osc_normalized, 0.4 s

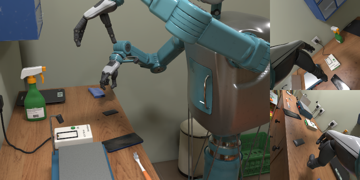R 495 -210 77, 17 15 -97, 69 69 23, 29, tips 16 17 107, 16 78 109, 6 43 74. L 570 59 357, 0 0 -100, -100 0 0, 96, tips 15 12 123, 21 -106 124, 4 -106 125. Camera 686 1003 548, -24 -90 -36, -97 25 0

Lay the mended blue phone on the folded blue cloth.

[0.019, 0.503, -0.021, -0.013, 0.001, 0.420, 0.42, 0.000, -0.004, -0.008, 0.002, -0.006, -0.005, 0.002, -0.002, 0.000, 0.000, 0.000, 0.000, 0.000, 0.000, 0.000, -1.00, 0.000, 0.000, 0.000, 0.000, 0.000, 0.000, 0.000, 0.000, 0.000]
